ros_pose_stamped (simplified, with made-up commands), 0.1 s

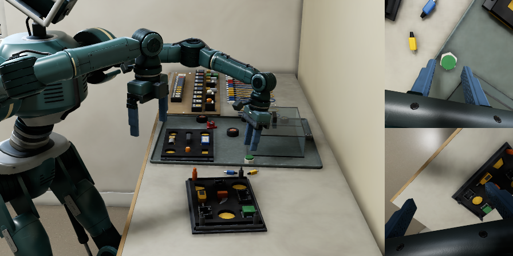R 465 -64 269, 0 0 -100, 0 100 0, 110. L 539 375 70, -11 -13 -99, -76 65 0, 41. Base. Camera 1248 -1104 772, -50 79 -37, 85 53 0
right_pose: {position: {x: 0.4652, y: -0.0643, z: 0.2688}, orientation: {x: 0.000, y: -1.000, z: 0.000, w: 0.000}}
right_gripper: {position: 0.1100}
left_pose: {position: {x: 0.5393, y: 0.3751, z: 0.0700}, orientation: {x: 0.419, y: -0.904, z: 0.037, w: 0.078}}
left_gripper: {position: 0.0411}
base: {forward: 0.0000, left: 0.0000, turn_left: 0.000}

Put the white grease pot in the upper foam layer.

right_pose: {position: {x: 0.4652, y: -0.0642, z: 0.2688}, orientation: {x: 0.000, y: -1.000, z: -0.001, w: 0.000}}
left_pose: {position: {x: 0.5390, y: 0.3757, z: 0.0691}, orientation: {x: 0.419, y: -0.904, z: 0.037, w: 0.077}}
base: {forward: 0.0000, left: -0.0002, turn_left: 0.000}
